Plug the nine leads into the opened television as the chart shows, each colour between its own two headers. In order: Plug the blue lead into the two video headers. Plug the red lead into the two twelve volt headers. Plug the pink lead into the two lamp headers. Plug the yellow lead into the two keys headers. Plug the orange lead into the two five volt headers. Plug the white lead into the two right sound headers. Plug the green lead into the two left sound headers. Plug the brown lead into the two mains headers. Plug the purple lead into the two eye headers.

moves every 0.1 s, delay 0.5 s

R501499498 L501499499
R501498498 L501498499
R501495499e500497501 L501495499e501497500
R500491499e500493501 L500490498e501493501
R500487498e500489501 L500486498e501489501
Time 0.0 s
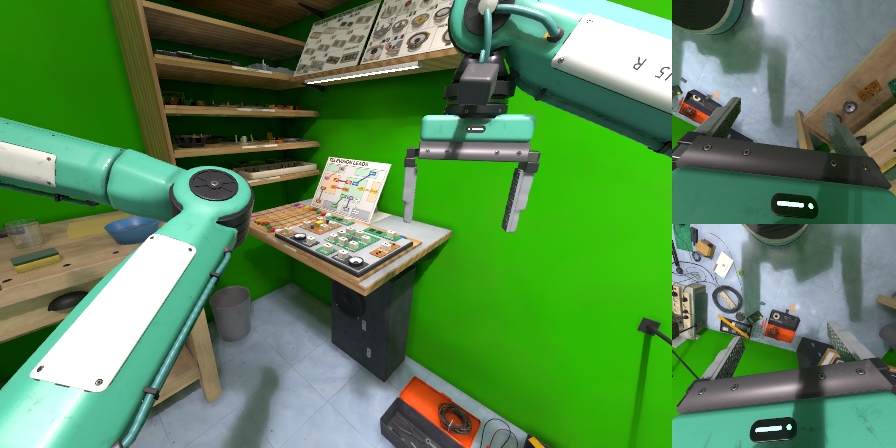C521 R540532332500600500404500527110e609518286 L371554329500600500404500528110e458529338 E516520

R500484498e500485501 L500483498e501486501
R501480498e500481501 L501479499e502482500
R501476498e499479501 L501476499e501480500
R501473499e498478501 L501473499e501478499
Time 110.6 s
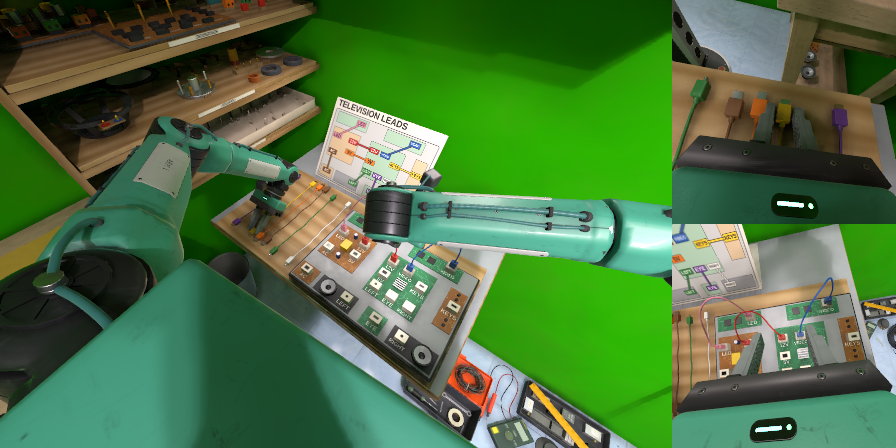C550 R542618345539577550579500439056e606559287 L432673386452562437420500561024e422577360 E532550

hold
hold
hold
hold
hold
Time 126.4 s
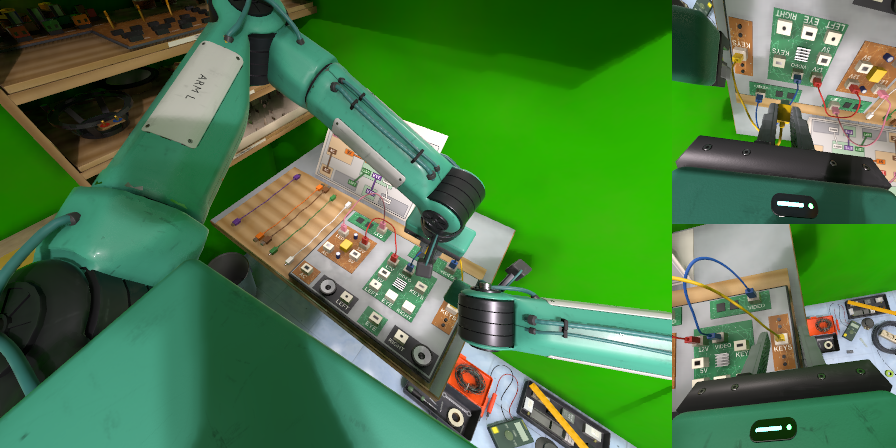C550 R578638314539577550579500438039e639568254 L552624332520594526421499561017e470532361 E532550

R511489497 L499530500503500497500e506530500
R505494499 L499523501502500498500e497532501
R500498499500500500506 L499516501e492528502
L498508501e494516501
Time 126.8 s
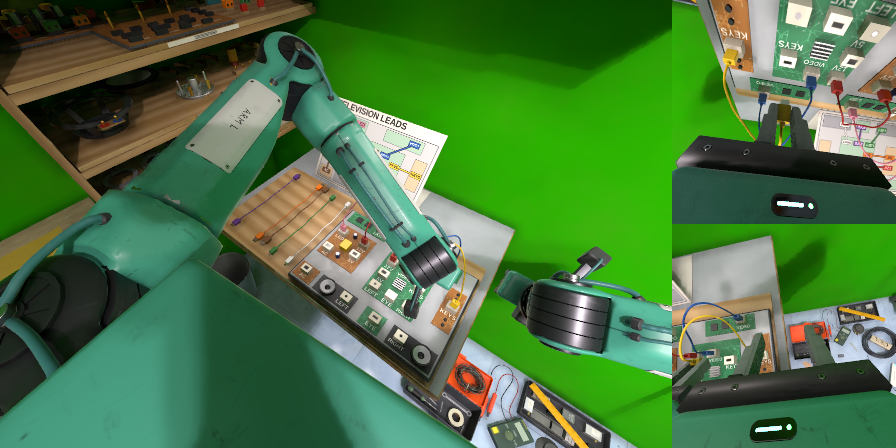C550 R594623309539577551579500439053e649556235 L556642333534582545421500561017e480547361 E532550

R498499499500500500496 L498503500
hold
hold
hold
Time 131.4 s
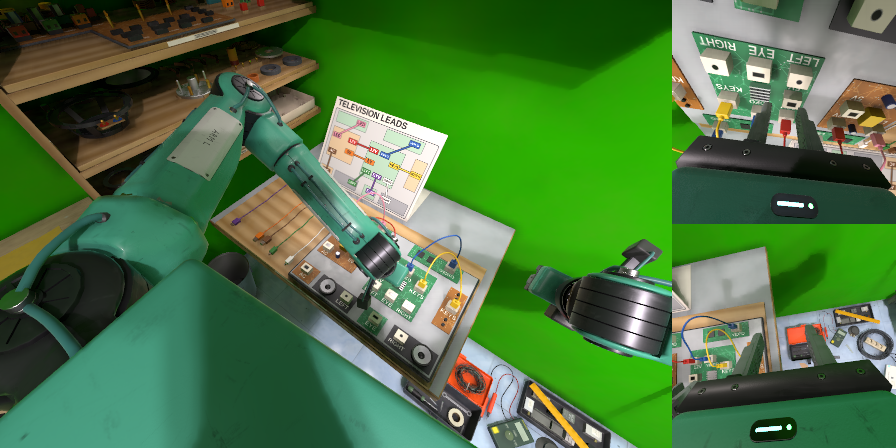C550 R601617307539577550579500439055e652552226 L531658341524592531421500562029e451560367 E532550

L444500526485500513500e474495491
L443500527484500513495e482498493
L443500527484500513500e483508492
L442500525484501513500
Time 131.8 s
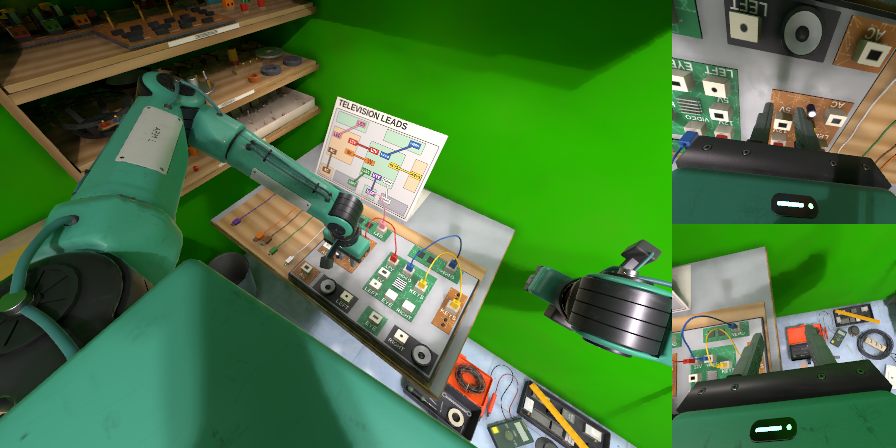C550 R601617307539577550579500439055e653552226 L506660352506600507421500562028e423559363 E532550

L441500523484501513500
L444499524485500513500
L445500525484500514500
L450504523483501515500e525511511
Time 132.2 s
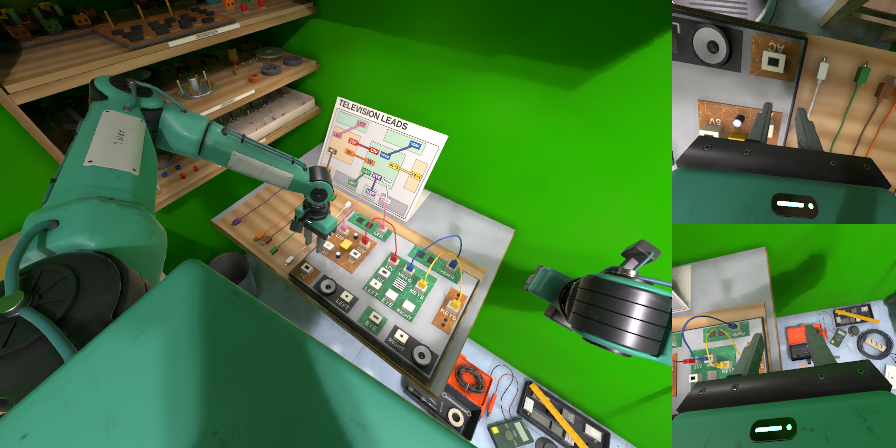C550 R601617307539577550579500439055e653552226 L481661364488598484421500561030e410558358 E532550

L457509519482501516503
L475511511486501513500
L491510503490501509496
L499507499494501507500
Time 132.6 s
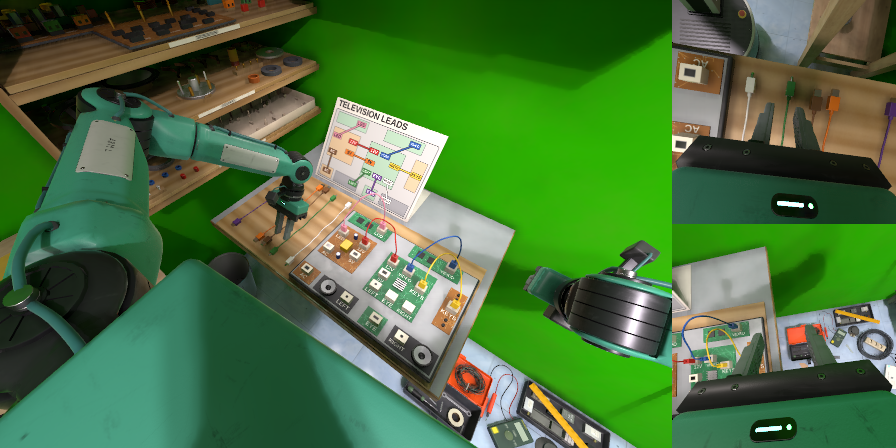C550 R601617307539577550579500439055e653553226 L456662375471588461421501561026e405562356 E532550

L500504498497501504500
L500502498499501502500
hold
hold
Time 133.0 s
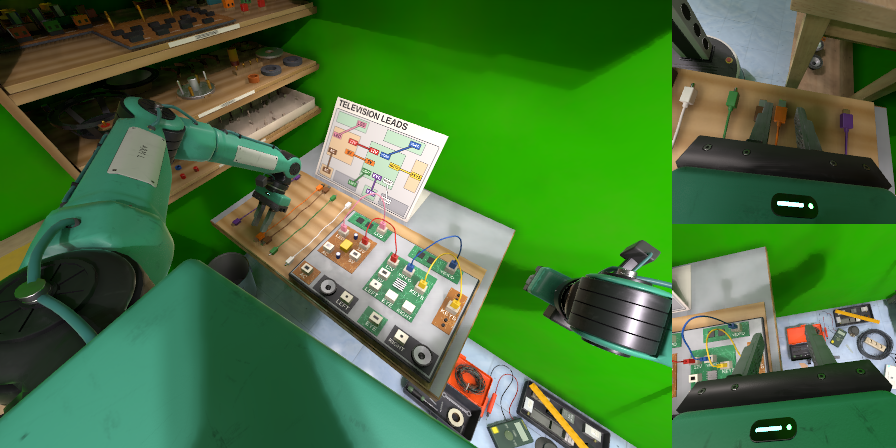C550 R601617307539577550579500439055e653552226 L438665383456568441421502561029e415568360 E532550

hold
hold
hold
L501498498
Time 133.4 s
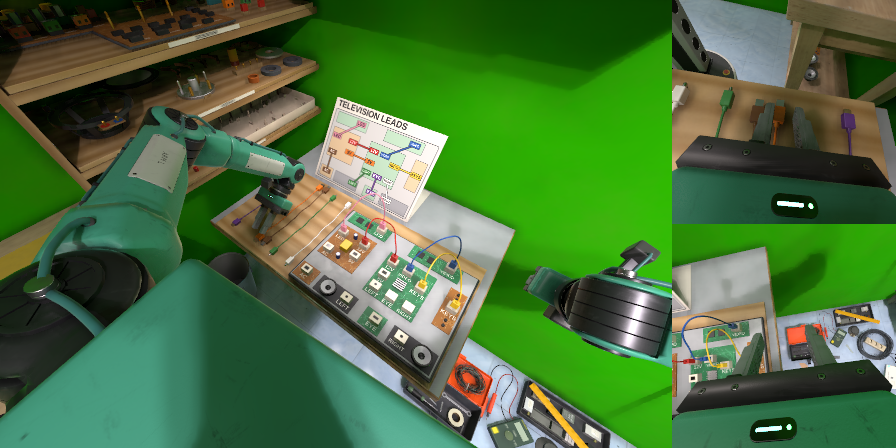C550 R601617307539577550579500439055e653552226 L438668383452561437421501562025e421573361 E532550

hold
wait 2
L501499500500500500496
L503499502
L505499503
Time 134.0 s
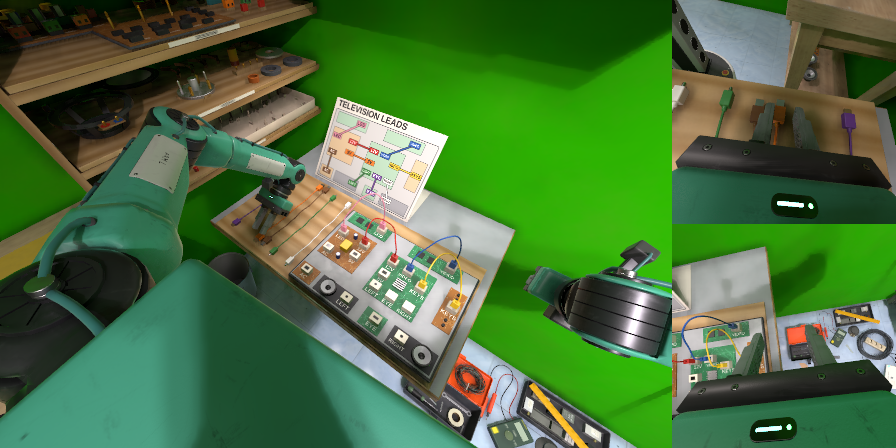C550 R601617307539577550579500439055e653552226 L438668383451561438421500562025e421573361 E532550

L505500503501500500500
L504500503
L504499503
L504499503
L505500503501499500500
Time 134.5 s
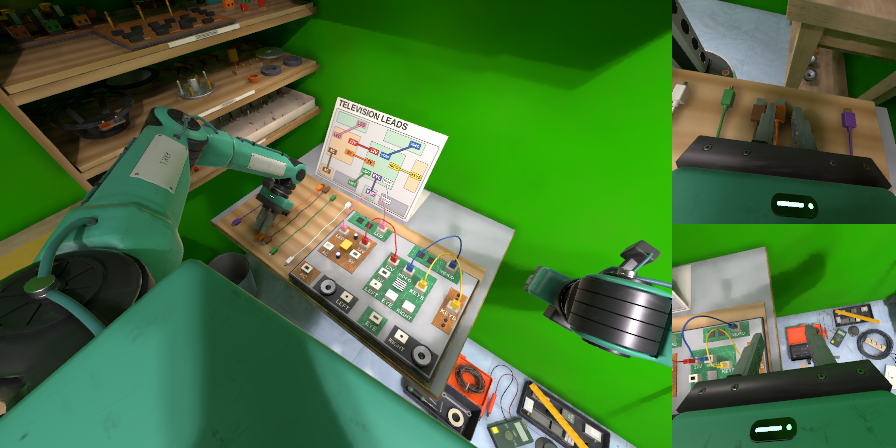C550 R601617307539577550579500439055e653552226 L439668383451561438421500562021e422573361 E532550

L504501502
L501503500
L500504499
L500505499
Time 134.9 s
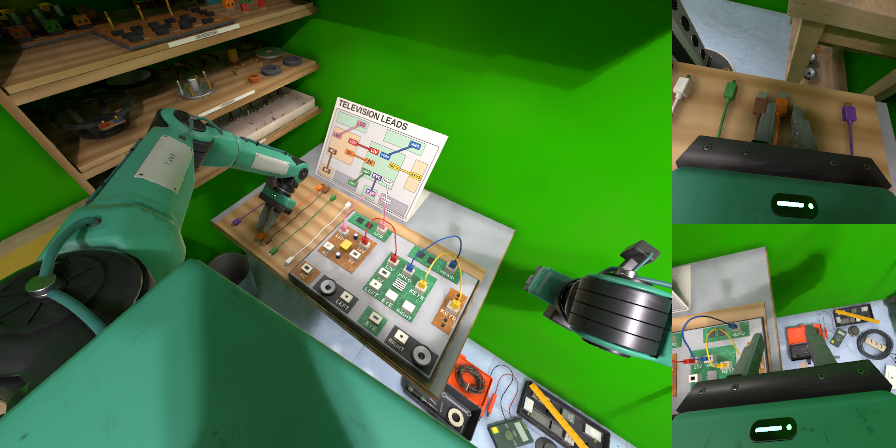C550 R601617307539577550579500439055e653552226 L440668385451561438421500562021e424574362 E532550

L500505499
L500505499
L500504499
L500504499500500500487
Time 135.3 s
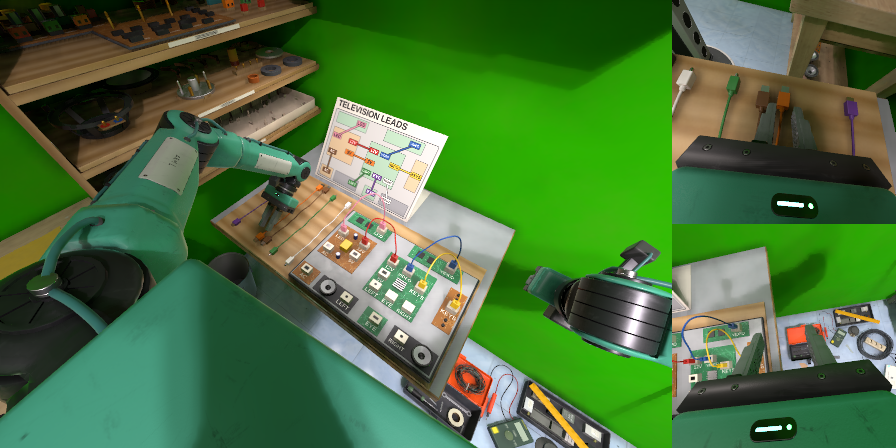C550 R601617307539577550579500439055e653552226 L442669386452562438421499561021e426575362 E532550

L500502498
hold
hold
L500499499
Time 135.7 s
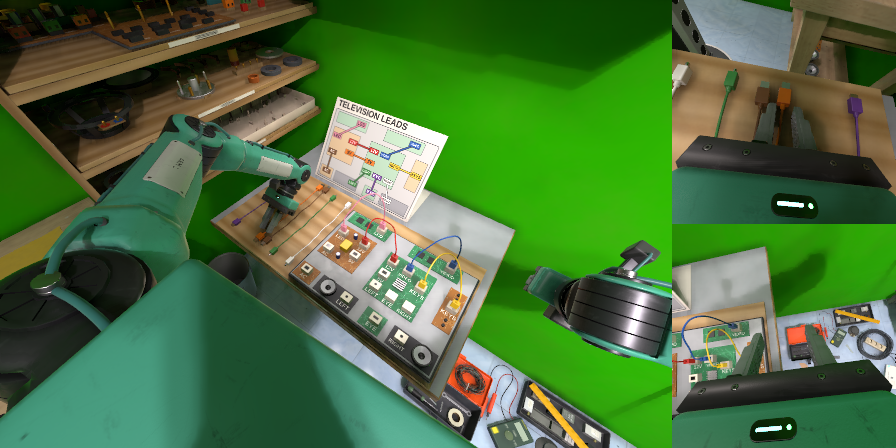C550 R601617307539577550579500439055e653552226 L442672387452562438421499561021e428577362 E532550

hold
hold
hold
hold
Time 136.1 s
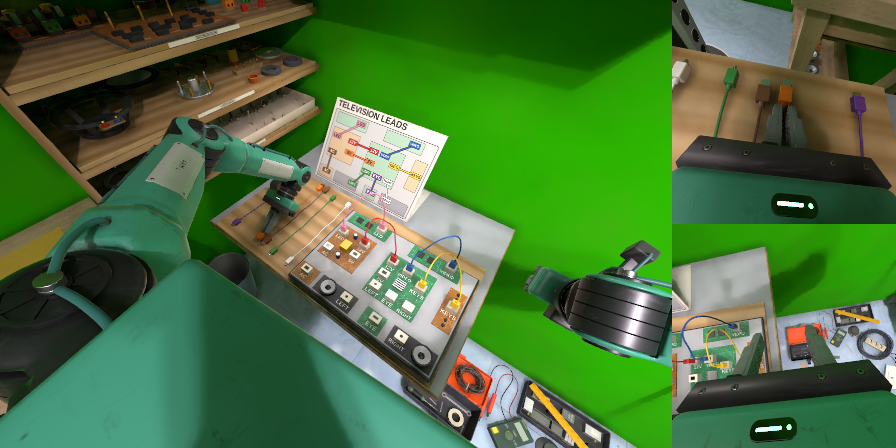C550 R601617307539577550579500439055e653552226 L442673387452562438421500561006e428578362 E532550

L500500498500500500494
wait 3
L499499499
L498498500
L497497500
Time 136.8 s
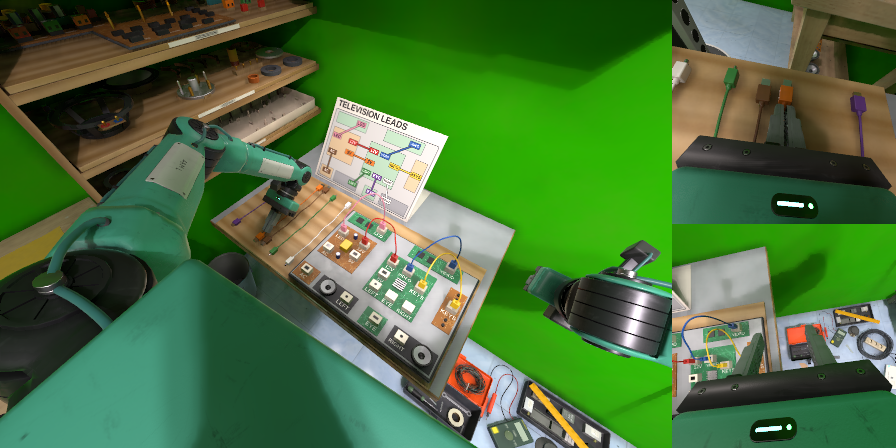C550 R601617307539577550579500439055e653552226 L442673387452561438421500561003e428578362 E532550

L498497500
L499498499500500500522
hold
L500499499
hold
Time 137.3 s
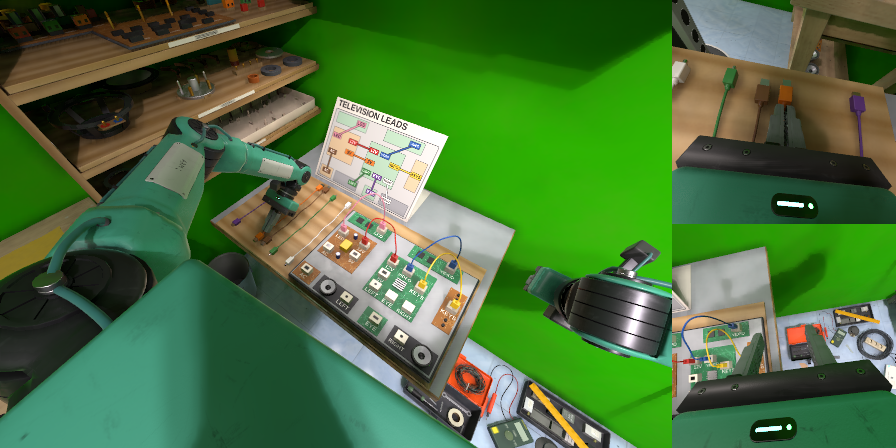C550 R601617307539577550579500439055e653552226 L442673387452562438421500561003e428578362 E532550

hold
hold
hold
L500498499
